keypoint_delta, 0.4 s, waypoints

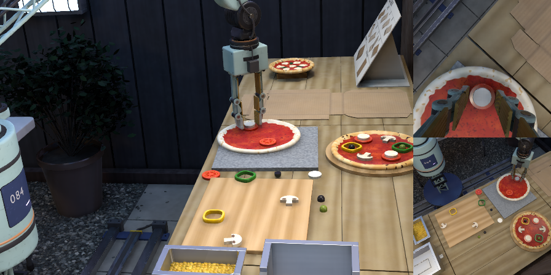R 76 728 1871, 0 100 0, 92 0 40, 52. Camera 780, -3 39 92, 100 8 0

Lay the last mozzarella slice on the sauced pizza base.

R502488498499499500499499500
